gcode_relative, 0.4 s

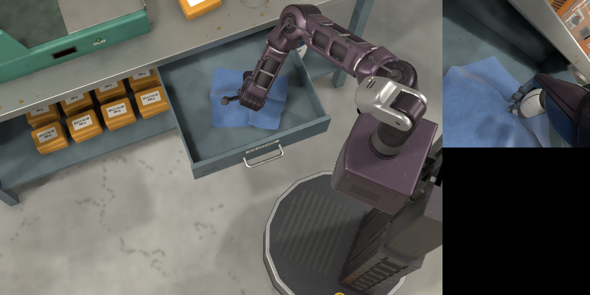R 444 -213 721, 0 1 -100, 38 -92 -1, 0, tips 12 32 105, 18 43 105, 3 42 105, -11 38 103, -23 40 92. Camera 147 503 2571, 15 -27 -95, -91 -41 -3

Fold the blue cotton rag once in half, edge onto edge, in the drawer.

G91 G1 X-4.5 Y13.1 Z9.9
M100 (thumb) 0.5 1.1 -0.5
M100 (middle) 0.0 -1.2 -0.3
